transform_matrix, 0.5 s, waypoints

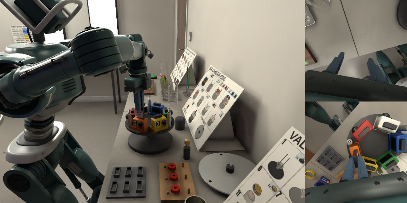R 379 -53 196, 0 0 -100, 51 86 0, 10. L 349 330 197, 0 0 -100, -51 -86 0, 62. Base. Camera 424 -774 505, 1 93 -37, 100 -2 -2
right matrix: -0.858 0.513 -0.003 0.379 0.513 0.858 0.003 -0.053 0.004 0.001 -1.000 0.196; gripper: 0.010
left matrix: 0.862 -0.507 0.001 0.349 -0.507 -0.862 -0.003 0.330 0.002 0.003 -1.000 0.197; gripper: 0.062
base: 0.000 0.000 0.000

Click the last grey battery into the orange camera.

right matrix: -0.859 0.512 0.001 0.377 0.512 0.859 -0.002 -0.052 -0.002 -0.001 -1.000 0.183; gripper: 0.000
left matrix: 0.862 -0.507 0.001 0.349 -0.507 -0.862 -0.003 0.329 0.002 0.002 -1.000 0.197
